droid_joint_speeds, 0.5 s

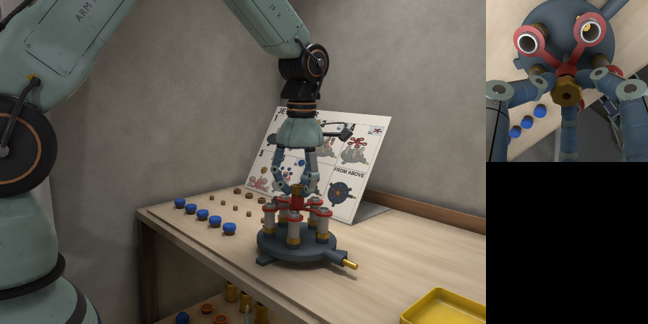R joints 6 22 100 1 49 161, 475 -48 150, -1 0 -100, -97 -23 1, 24, tips 0 -20 146, 19 7 146, -16 12 146. Torso joints 255. Camera -91 -538 379, 63 74 -23, 76 -65 0

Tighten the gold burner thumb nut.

[0.00, 0.00, -0.01, 0.00, 0.00, -0.06, 0.92, 0.000, -0.032, 0.016, 0.049, 0.006, 0.027, -0.034, 0.037, 0.027, 0.000]
